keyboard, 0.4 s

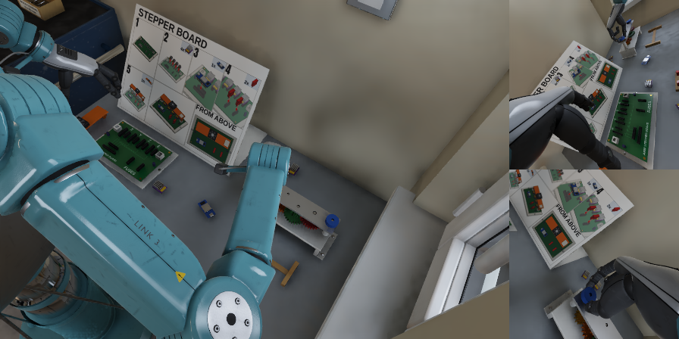R 72 667 453, 0 100 0, 27 0 96, 8, tips 7 31 124, 24 63 125, 7 44 70. L -346 606 625, 0 100 0, -95 0 -31, 96, tips 15 12 123, 21 -106 124, 4 -106 125. Base. Camera 786, 6 81 58, 100 -7 0

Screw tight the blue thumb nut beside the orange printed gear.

R> x8 thumb 6 0 0 index -3 0 1
